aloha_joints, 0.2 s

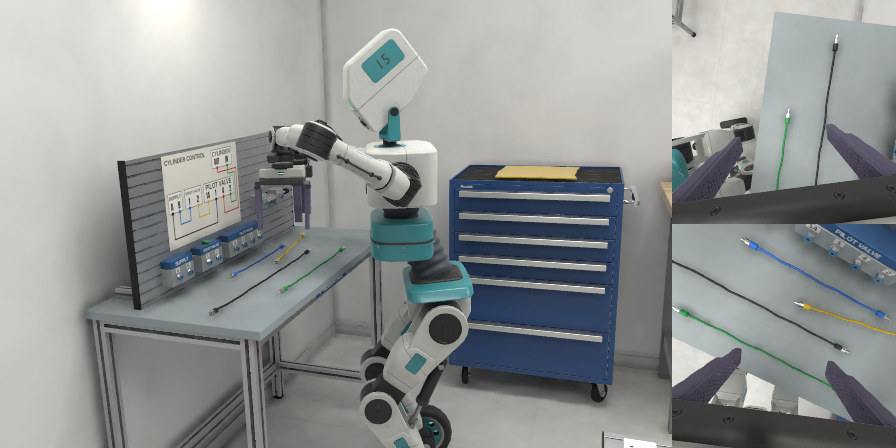R joints 100 27 -77 111 -75 103 -93, 365 -74 178, 0 0 -100, 0 -100 0, 128. L joints 126 36 -106 111 -65 95 -23, 389 177 198, 1 17 -99, 100 -5 0, 128. Torso joints 289. Base. Camera 137 2020 621, 5 -97 -22, -100 -5 -4
[2.198, 0.628, -1.851, 1.929, -1.133, 1.661, -0.409, 1.00, 1.743, 0.470, -1.350, 1.941, -1.314, 1.790, -1.625, 1.00, 0.289, 0.000, 0.000, 0.000]

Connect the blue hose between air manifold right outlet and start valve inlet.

[2.197, 0.623, -1.851, 1.925, -1.133, 1.661, -0.409, 1.00, 1.742, 0.472, -1.350, 1.941, -1.314, 1.789, -1.627, 1.00, 0.289, 0.000, 0.000, -0.094]
